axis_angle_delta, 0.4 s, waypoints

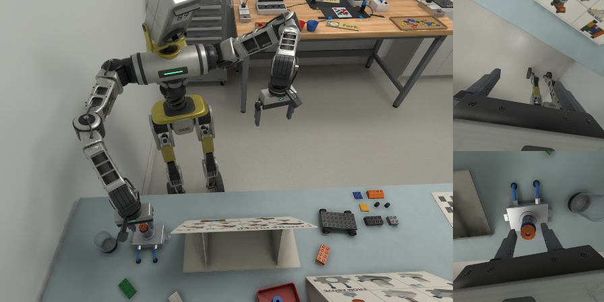R 604 -228 111, -1 0 -100, -11 -99 0, 50. L 446 300 344, 0 0 -100, 0 -100 0, 110. Base. Camera 1025 -32 958, -61 17 -77, 28 96 -1

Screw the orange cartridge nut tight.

right position: 0.0 0.0 -0.1; rotation: 0.00 0.00 -1.00 41.2; gripper: 0.8
